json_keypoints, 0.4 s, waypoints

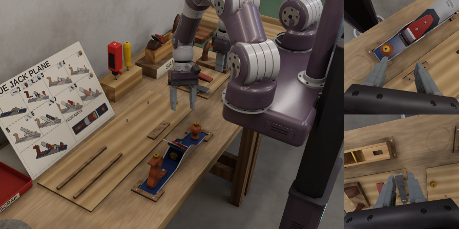R 320 -257 1016, 0 0 -100, 0 100 0, 28. L 336 4 973, -26 34 -90, 71 71 6, 58. Base. Camera -217 1101 1836, 38 -71 -59, -86 -51 5
{"right": {"points": [319.4, -256.9, 1135.6, 319.5, -280.8, 1015.6, 319.6, -233.0, 1015.6]}, "left": {"points": [367.8, -37.1, 1081.5, 363.4, 31.3, 975.7, 308.6, -23.4, 971.0]}, "base": [0.0, 0.0, 0.000]}

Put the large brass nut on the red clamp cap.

{"right": {"points": [319.4, -257.4, 1135.6, 319.5, -281.1, 1015.6, 319.6, -233.3, 1015.6]}, "left": {"points": [414.3, -87.3, 1083.3, 396.7, -32.5, 971.1, 388.3, -109.1, 961.8]}, "base": [-0.1, -0.2, 0.000]}
